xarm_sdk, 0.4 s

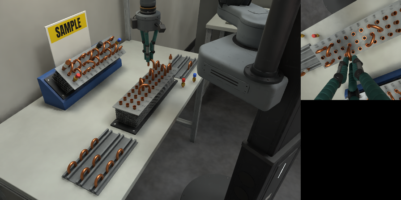R 479 108 194, 0 0 -100, -66 75 0, 12. Base. Camera -292 692 678, 64 -49 -60, -61 -79 0
arm.set_servo_cartesian([479.5, 107.8, 194.4, 179.7, -0.1, -138.3])
arm.set_gripper_position(77)
base.move(0.0, 0.0, 0.0)

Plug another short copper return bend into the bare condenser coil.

arm.set_servo_cartesian([505.9, 62.5, 165.1, 180.0, -0.1, -125.9])
arm.set_gripper_position(0)
base.move(-0.2, -0.1, 0.0)
